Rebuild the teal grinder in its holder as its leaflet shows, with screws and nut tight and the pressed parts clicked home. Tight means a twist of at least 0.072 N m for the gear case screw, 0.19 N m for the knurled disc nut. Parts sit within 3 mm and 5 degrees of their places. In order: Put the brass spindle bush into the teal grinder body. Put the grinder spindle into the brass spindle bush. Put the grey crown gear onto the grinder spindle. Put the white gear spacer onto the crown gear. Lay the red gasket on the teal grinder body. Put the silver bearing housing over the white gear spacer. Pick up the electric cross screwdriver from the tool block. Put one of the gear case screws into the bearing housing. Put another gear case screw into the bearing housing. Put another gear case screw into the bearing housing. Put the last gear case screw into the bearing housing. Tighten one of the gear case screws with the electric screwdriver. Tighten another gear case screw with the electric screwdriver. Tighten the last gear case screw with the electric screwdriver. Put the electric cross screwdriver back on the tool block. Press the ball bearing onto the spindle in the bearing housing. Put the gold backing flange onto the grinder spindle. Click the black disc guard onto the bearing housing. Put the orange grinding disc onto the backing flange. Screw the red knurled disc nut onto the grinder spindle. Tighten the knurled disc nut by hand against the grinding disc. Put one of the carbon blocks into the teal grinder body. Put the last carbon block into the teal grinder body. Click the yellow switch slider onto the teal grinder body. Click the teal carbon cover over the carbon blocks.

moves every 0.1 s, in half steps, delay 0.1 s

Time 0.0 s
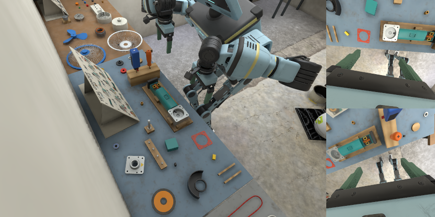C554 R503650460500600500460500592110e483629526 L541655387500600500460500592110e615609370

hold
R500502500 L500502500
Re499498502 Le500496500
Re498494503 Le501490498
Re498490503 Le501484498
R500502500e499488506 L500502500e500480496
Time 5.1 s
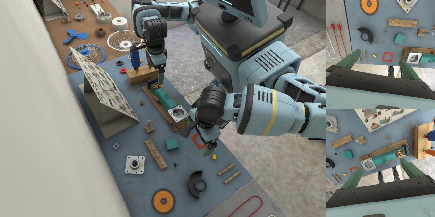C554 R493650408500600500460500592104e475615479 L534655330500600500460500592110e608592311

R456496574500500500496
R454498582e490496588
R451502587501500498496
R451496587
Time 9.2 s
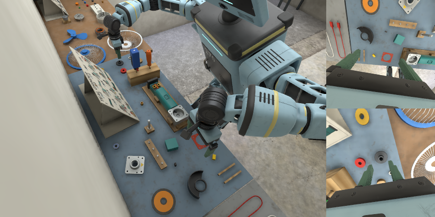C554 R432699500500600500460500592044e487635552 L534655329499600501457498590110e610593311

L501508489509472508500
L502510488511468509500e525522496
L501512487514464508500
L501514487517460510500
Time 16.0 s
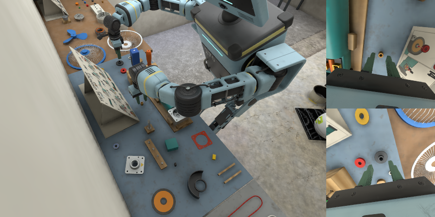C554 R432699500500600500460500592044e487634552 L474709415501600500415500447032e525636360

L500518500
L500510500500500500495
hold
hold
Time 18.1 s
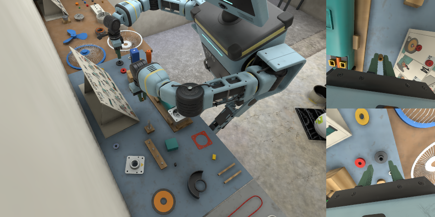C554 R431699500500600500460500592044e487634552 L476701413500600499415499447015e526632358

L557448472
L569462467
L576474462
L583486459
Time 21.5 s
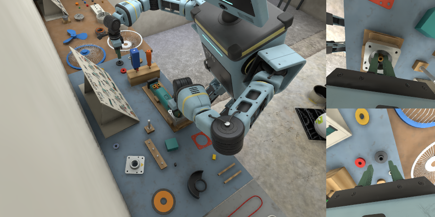C554 R432699500500600500460500592044e487634552 L523704390500600499415500447015e551630322

L497504501
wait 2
L499506502
L499512502
L499514502502500501500
L499518502
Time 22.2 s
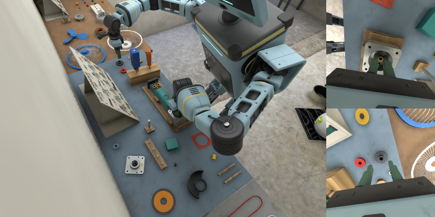C554 R432699500500600500460500592044e487634552 L523705390500600499415499447015e551631322

hold
hold
hold
L500518500
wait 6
L500522500
L500526500
L500530500
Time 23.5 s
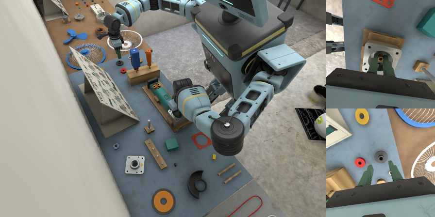C554 R432699500500600500460500592044e487634552 L523706390499600500415499447015e552631322

hold
L500532500
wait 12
L500530500
hold
L500528500
hold
hold
L500526500
L499524502
L499520502
L499516502
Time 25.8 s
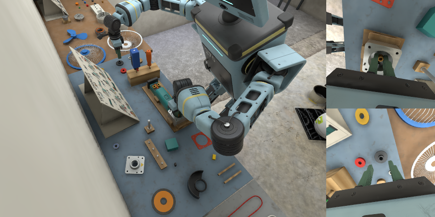C554 R432699500500600500460500592044e487634552 L523706390500600500415499447015e552631322

L500512500
L498508499
L498506499
hold
L498504499
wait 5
L498502499
L498500499
L498498499
L498496499
hold
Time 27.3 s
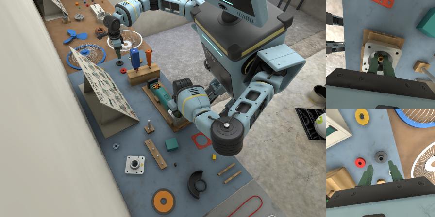C554 R432699500500600500460500592044e487634552 L523706390500600500415500447015e552631321

hold
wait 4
L500498500
L500496500
L499494502
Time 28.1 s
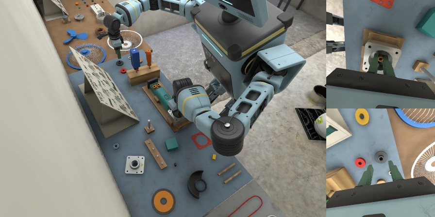C554 R432699500500600500460500592044e487634552 L523705390500600500415500447015e552631321

L499494502
L502496501
hold
L502504501
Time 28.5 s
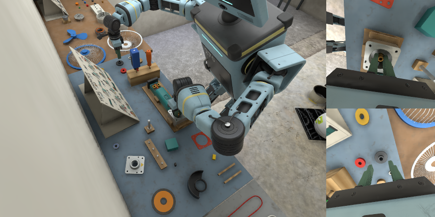C554 R432699500500600500460500592044e487634552 L523704391500600500415500447015e552630321

L502508501
L500510500
L500508500
L500510500
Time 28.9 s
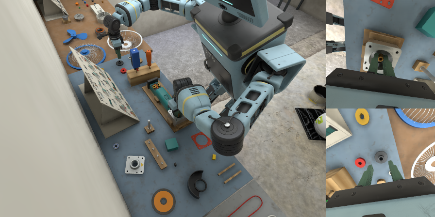C554 R432699500500600500460500592044e487634552 L523705391500600500415500447015e552631321

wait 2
L500504500
L500508500
L500514500
L500518500
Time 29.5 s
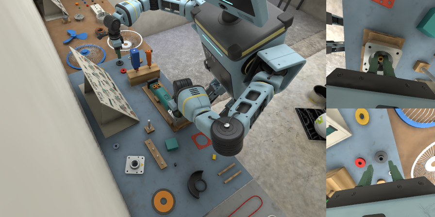C554 R432699500500600500460500592044e487634552 L523706390500600500415500447015e552632322

L500522500
hold
L500524500
hold
hold
L500522500
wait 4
L500524500
hold
hold
L500520500
L500518500
L500512500
L500508500
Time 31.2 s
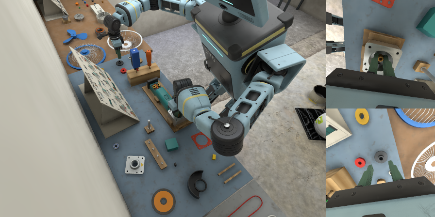C554 R432699500500600500460500592044e487634552 L523706390500600500415500447015e552632322

L500504500
L500502500500500500514
L500502500500500500510
hold
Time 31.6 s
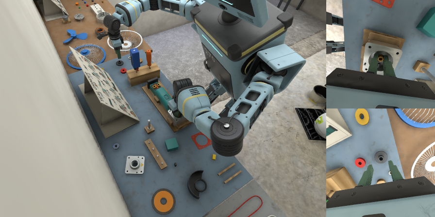C554 R432699500500600500460500592044e487634552 L523706390499600500415499447023e552632321

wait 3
L500496500
L500488500
L500476500
L500466500500500500504
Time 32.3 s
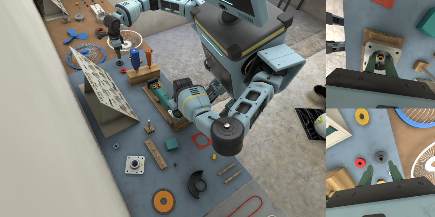C554 R432699500500600500460500592044e487634552 L523704391500600500415500447025e552631321

L493454496
L483450493500502500500
L471450486
L457456478
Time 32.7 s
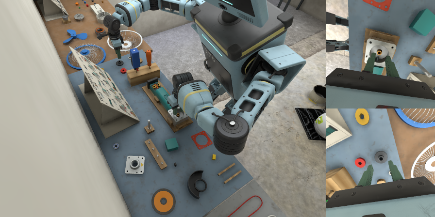C554 R432699500500600500460500592044e487634552 L522697390499600500415500447029e553626321

L438464472e498474503
L425474467
L418480463500500500504
L418490458
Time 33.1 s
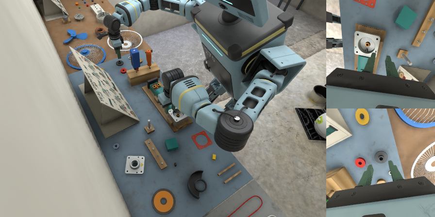C554 R432699500500600500460500592044e487634552 L509687384500600500415500447029e552621321

L425502462
L433512469499500502497
L445522476
L460530482
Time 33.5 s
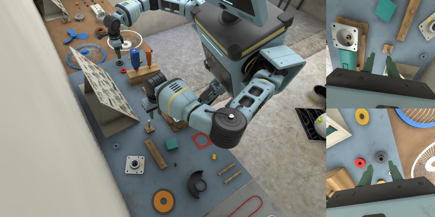C554 R432699500500600500460500592044e487634552 L493687376500600500415500447033e549623324

L478538490
L489542496
L496540500e493514505
L499534502
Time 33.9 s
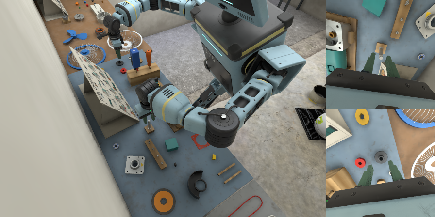C554 R432699500500600500460500592044e487634552 L487694374500600500415500447030e546627326

L500522500
L500512500500500500500
L500506500
hold
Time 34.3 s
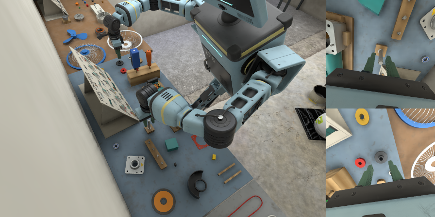C554 R432699500500600500460500592044e487635552 L487700374500600500415500447030e546629327

hold
L502500501500500500470
hold
hold
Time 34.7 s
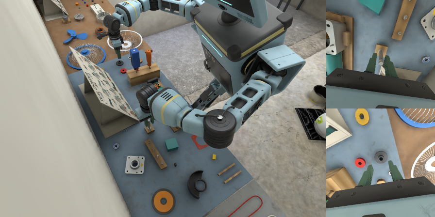C554 R432699500500600500460500592044e487635552 L487700374500600500415500447015e546629327

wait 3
L500498500
L500492500
L500482500
L502474501
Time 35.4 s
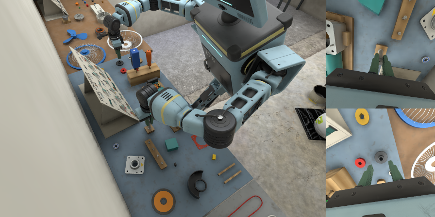C554 R432699500500600500460500592044e487635552 L487700374500600500415499447011e546629327

L502458501
L505446503
L514440508
L525444512
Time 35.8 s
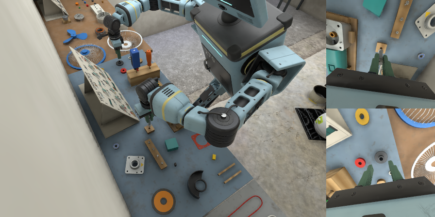C554 R432699500500600500460500592044e487635552 L487691374499600500415499447011e546625326

L542452519
L556462527
L568476534e519478487
L578490537
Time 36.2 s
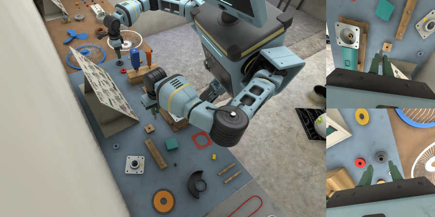C554 R432699500500600500460500592044e487635552 L496680378499600500415499447011e550619323

L581496539
L580498538501498498500
L572502531
L560508524
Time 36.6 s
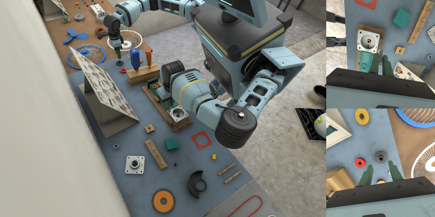C554 R432699500500600500460500592044e487635552 L513679386499600500415499447011e553617321

L542518519e500502500
L525526512
L512526507
L505524503
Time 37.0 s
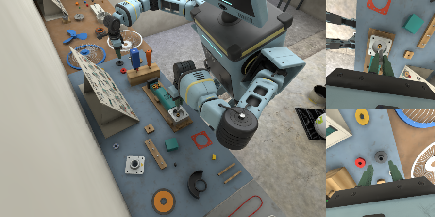C554 R432699500500600500460500592044e487634552 L522682390500600500415500447011e554618321

L502518501
L500512500
L500506500
hold
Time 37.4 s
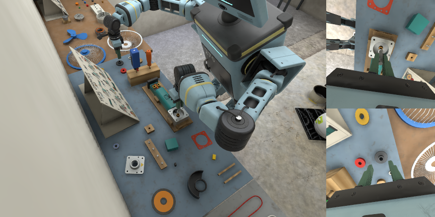C554 R432699500500600500460500592044e487634552 L523686391500600500415500447011e553620321

hold
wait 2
L500502500
L498504499
L498508499
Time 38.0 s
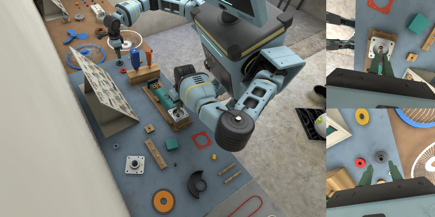C554 R432699500500600500460500592044e487634552 L523687391500600500415500447011e553621321

L500508500
L500510500
L500512500
L498512499
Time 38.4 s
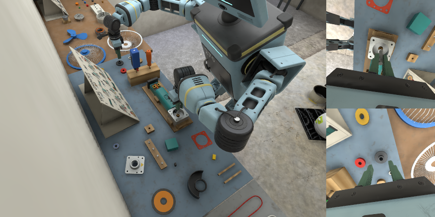C554 R432699500500600500460500592044e487634552 L523689391500600500415500447011e553622321

L500512500
L500512500
L500510500
L500508500
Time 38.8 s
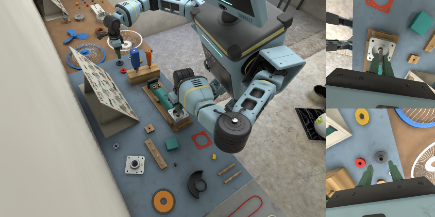C554 R432699500500600500460500592044e487634552 L523692390500600500415500447011e553624321

L500508500
L500506500
hold
hold
hold
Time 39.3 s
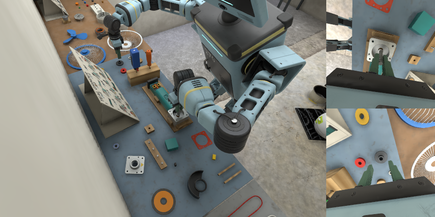C554 R432699500500600500460500592044e487634552 L523693391500600500415500447011e553624321

L498506499
L498510499
L498514499
L498518499
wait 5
L498520499
hold
L498518499
hold
hold
hold
L498516499
L498512499
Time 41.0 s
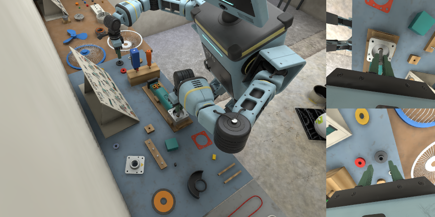C554 R432699500500600500460500592044e487634552 L523693391500600500415500447011e553625321

L498508499
L498504499
L498500499
L498498499
L500496500
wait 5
L500498500
L500500500500500500519
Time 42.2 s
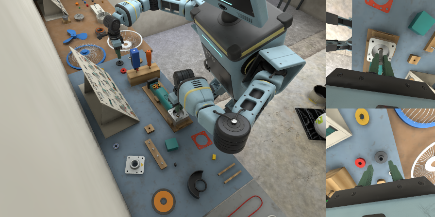C554 R431699500500600500460500592044e487634552 L523693391500600500415500447011e553625321

hold
hold
L501502498
hold
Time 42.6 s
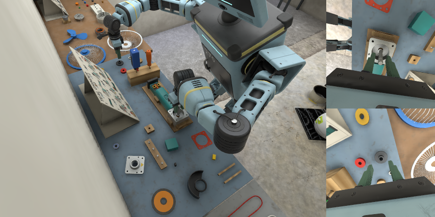C554 R432699500500600500460500592044e487634552 L523693390500600500415500447030e553625321

hold
hold
L500494500500500500504
L500486500
L500474500
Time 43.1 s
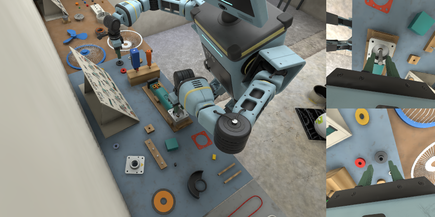C554 R432699500500600500460500592044e487634552 L523692390500600500415500447034e553625321

L500464500500502500505
L501456498500504500500
L503456495500508500506
L508462486500514500500
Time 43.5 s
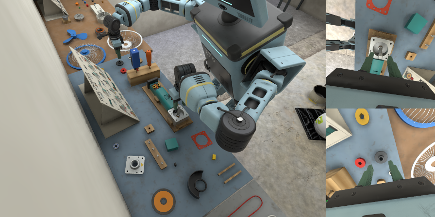C554 R432699500500600500460500592044e487634552 L523684390500600500414500449045e554621320

L513470480501520498505
L518478471500528500500e534484480
L520484465500532500506
L522488464500534500500
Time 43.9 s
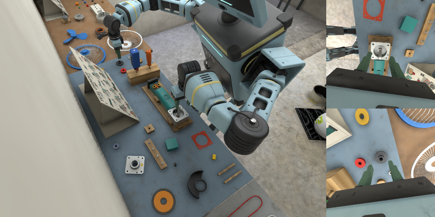C554 R432699500500600500460500592044e487635552 L526678385499600500407499464056e559617317

L523488467500536500506
L523490467500536500500
L523492467498536499505
L523492467498536499500
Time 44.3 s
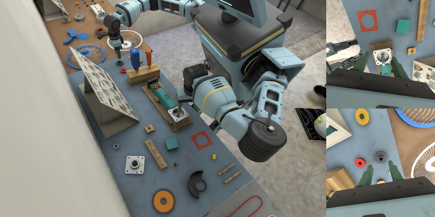C554 R432699500500600500460500592044e487635552 L531676379499600500401499487062e569617311

L521492466500536500506
L522492464500536500500e551500483
L521494463501536498504
L520496465500536500500
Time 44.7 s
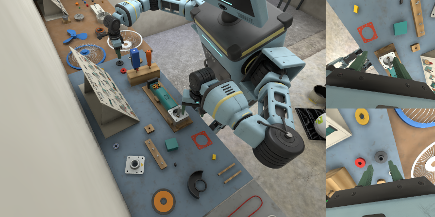C554 R432699500500600500460500592044e487634552 L536673370499600500402499518077e579618307

L521500466498536499505
L522500469498536499500
L522502469500536500503
L520504468500536500500
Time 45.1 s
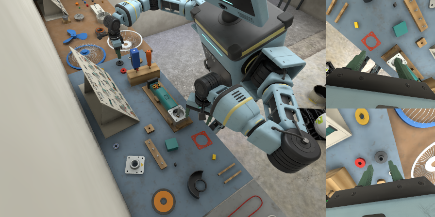C554 R432699500500600500460500592044e487634552 L540673363500600500410500543085e589619305

L522506469500536500504
L521506471500536500500
L521504471500538500504
L521504471500536500500
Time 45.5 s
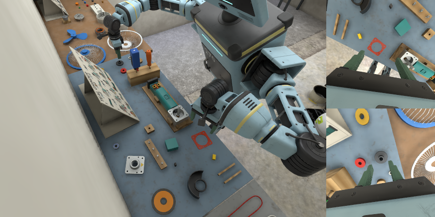C554 R432699500500600500460500592044e487634552 L545675356500600501425499566093e600622303

L519506470500536500504
L519506470498536499500
L518506471498534499500
L517506478500528500500
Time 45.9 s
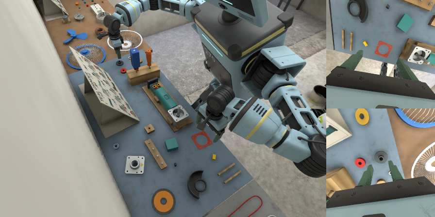C554 R432699500500600500460500592044e487634552 L549676350500600500446500584097e610624303

L513504482500522500503
L510502487500516500500
L507502492500510500500
hold
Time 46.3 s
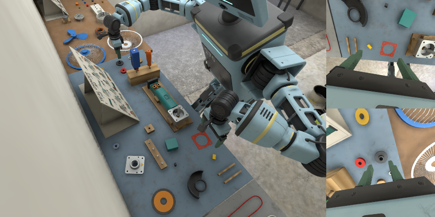C554 R432699500500600500460500592044e487634552 L552676347500600501458499591100e616625304

hold
hold
R498508499500500500503
R498516499500500500495
R499526502
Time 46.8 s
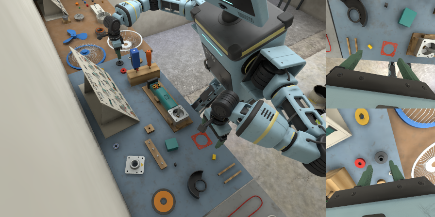C554 R431700500500600500460500592047e487634552 L552677346500600501460499592100e617625304

R498532503502500501490
R498540503
R498542503
R499538502
